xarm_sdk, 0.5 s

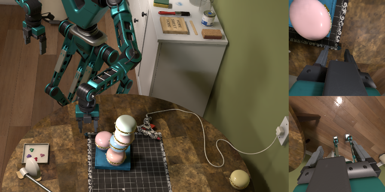R 407 50 188, 0 0 -100, 0 -100 0, 94. L 507 490 48, -2 7 -100, 71 -71 -7, 52. Camera 1373 1267 1368, -62 -38 -68, -62 78 13
right.set_servo_cartesian([406.7, 50.0, 188.4, -180.0, 0.0, -0.1])
right.set_gripper_position(850)
left.set_servo_cartesian([507.1, 490.3, 48.2, -176.1, -1.9, 44.9])
left.set_gripper_position(471)

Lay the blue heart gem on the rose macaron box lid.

right.set_servo_cartesian([406.7, 50.1, 188.4, -179.9, 0.0, -0.1])
left.set_servo_cartesian([509.0, 483.4, 45.5, -175.5, -0.2, 44.9])
left.set_gripper_position(322)
